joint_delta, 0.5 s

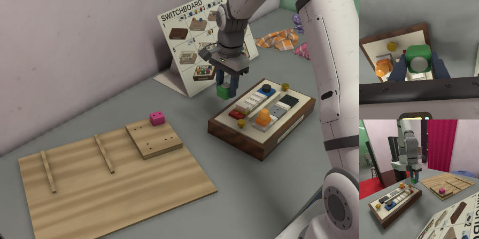R joints 26 40 95 0 45 65, 578 -251 156, 0 0 -100, 100 -2 0, 41. Torso joints 554. Base. Camera -36 465 788, 59 -51 -62, -66 -75 -1

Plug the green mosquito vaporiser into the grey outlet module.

R624500521497480319488 B500500500
